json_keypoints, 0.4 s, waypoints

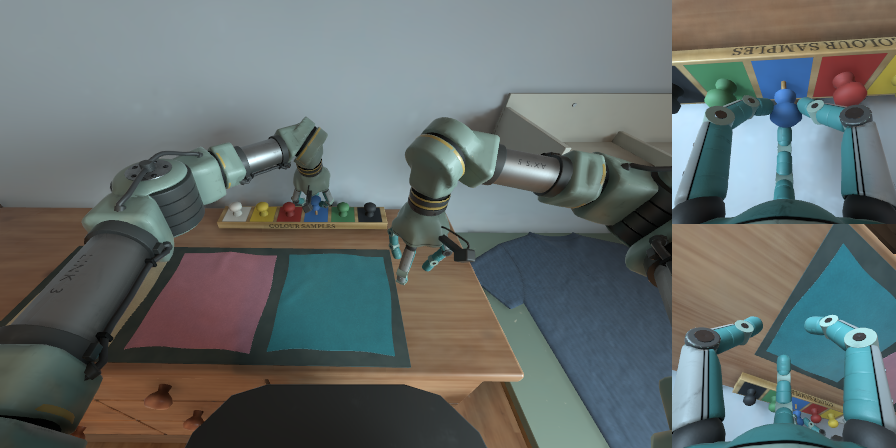R 443 -145 1000, 0 0 -100, 1 100 0, 53, tips 0 -35 146, 30 17 146, -30 17 146. L 717 58 959, 40 -1 -91, -40 90 -19, 30, tips 0 25 145, 19 -10 145, -19 -10 145. Base. Head 0 41. Camera 112 -1 1402, 75 0 -66, 0 -100 0
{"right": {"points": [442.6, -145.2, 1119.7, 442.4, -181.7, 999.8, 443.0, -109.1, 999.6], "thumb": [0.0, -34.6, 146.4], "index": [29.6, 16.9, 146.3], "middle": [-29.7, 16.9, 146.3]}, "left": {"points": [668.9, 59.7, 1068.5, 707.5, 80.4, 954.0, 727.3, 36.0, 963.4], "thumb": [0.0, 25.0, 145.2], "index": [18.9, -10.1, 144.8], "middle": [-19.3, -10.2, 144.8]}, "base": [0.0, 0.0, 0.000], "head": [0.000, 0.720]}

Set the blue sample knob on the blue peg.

{"right": {"points": [442.7, -145.4, 1119.6, 442.6, -182.0, 999.6, 443.2, -109.0, 999.5], "thumb": [0.0, -34.7, 146.4], "index": [29.8, 17.2, 146.2], "middle": [-29.9, 16.9, 146.2]}, "left": {"points": [669.5, 58.9, 1065.0, 711.2, 73.0, 952.0, 725.2, 41.8, 958.7], "thumb": [0.0, 12.3, 139.8], "index": [4.7, 0.5, 136.7], "middle": [-5.2, -0.7, 137.6]}}
